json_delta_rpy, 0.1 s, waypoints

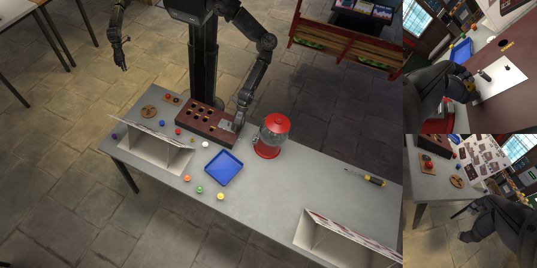R 397 -297 953, 0 0 -100, 76 65 0, 50, tips 13 8 104, 20 71 106, 5 71 105, -8 34 56, -18 33 50. L 437 500 875, 0 -1 -100, -99 -14 0, 24, tips 17 -22 104, 20 -59 105, 4 -60 106, -8 -34 50, -18 -33 46. Base. Camera 1252 720 2090, -47 -25 -84, -48 88 0

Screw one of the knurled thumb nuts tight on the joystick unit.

{"right": {"position": {"x": 0.7, "y": -0.3, "z": -0.2}, "rotation": {"roll": 0.1, "pitch": 0.0, "yaw": 0.0}, "thumb": {"thumb_x": 0.0, "thumb_y": -0.9, "thumb_z": 0.8}, "index": {"index_x": 0.0, "index_y": 0.2, "index_z": 0.0}, "middle": {"middle_x": 0.2, "middle_y": -0.1, "middle_z": 0.7}, "ring": {"ring_x": 0.0, "ring_y": 0.0, "ring_z": 0.1}, "little": {"little_x": 0.1, "little_y": 0.0, "little_z": 0.1}}, "left": {"position": {"x": 1.6, "y": 4.0, "z": 1.9}, "rotation": {"roll": 0.5, "pitch": -0.8, "yaw": 41.2}, "grip": 0.33, "thumb": {"thumb_x": -3.4, "thumb_y": 2.5, "thumb_z": 0.4}, "index": {"index_x": 0.1, "index_y": 0.1, "index_z": 0.6}, "middle": {"middle_x": 1.0, "middle_y": 0.0, "middle_z": 0.0}, "ring": {"ring_x": 0.0, "ring_y": -0.5, "ring_z": 2.4}, "little": {"little_x": 0.0, "little_y": 0.5, "little_z": 2.0}}, "base": {"forward": -0.2, "left": -0.1, "turn_left": 0.0}}
